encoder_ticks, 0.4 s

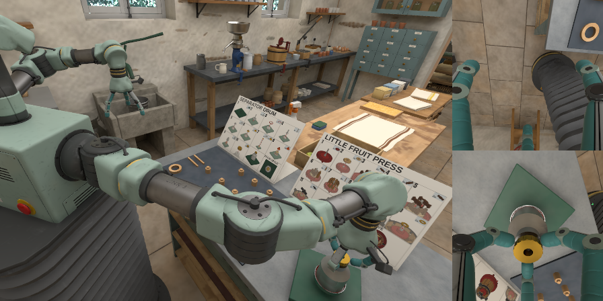R joints 83 108 -85 59 -123 110 11, 120 -804 1000, -1 0 -100, 9 100 0, 40, tips 0 -28 132, 25 14 133, -24 14 132. L joints 106 25 -89 93 -115 119 -60, 496 90 1125, 0 0 -100, 0 -100 0, 142, tips 0 82 147, 71 -41 147, -71 -41 147. Torso joints 401. Base. Camera -293 -593 1550, 81 22 -55, 28 -96 4
2994,3277,1082,2724,647,3295,2174,40,0,-28,132,25,14,133,-24,14,132,3258,2328,1033,3111,739,3403,1360,142,0,82,147,71,-41,147,-71,-41,147,401,0,0,2048

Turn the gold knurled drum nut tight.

2922,3284,1102,2735,715,3243,1487,41,0,-28,132,25,14,132,-24,13,132,3258,2328,1033,3111,739,3403,1360,142,0,82,147,71,-41,147,-71,-41,147,401,0,0,2048
